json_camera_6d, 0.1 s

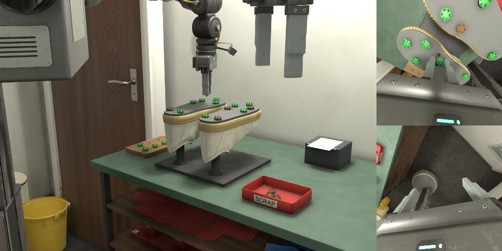R 119 -85 559, 2 96 26, 13 26 -96, 110. L 63 -117 1401, 1 97 26, -28 25 -93, 21. Camera 508, -2 -96 -26
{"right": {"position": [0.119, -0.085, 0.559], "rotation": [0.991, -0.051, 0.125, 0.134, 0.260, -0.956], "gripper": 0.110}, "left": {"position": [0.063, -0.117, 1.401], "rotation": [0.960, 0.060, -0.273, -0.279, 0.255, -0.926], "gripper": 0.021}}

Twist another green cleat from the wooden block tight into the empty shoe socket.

{"right": {"position": [0.119, -0.085, 0.559], "rotation": [0.991, -0.051, 0.124, 0.133, 0.260, -0.956], "gripper": 0.110}, "left": {"position": [0.063, -0.108, 1.403], "rotation": [0.960, 0.061, -0.273, -0.280, 0.255, -0.926], "gripper": 0.000}}
